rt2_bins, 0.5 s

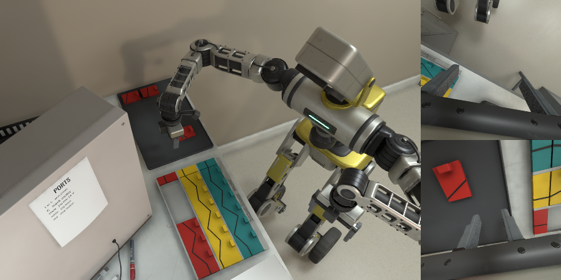R 386 -387 71, 0 -3 -100, 34 94 -3, 38. L 309 209 197, 0 0 -100, 0 100 0, 110. Base. Camera 872 309 1176, -42 -44 -80, -72 69 1

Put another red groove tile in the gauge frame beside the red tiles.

0 88 47 127 126 129 129 167 128 128 128 128 128 128 0 128 128 128
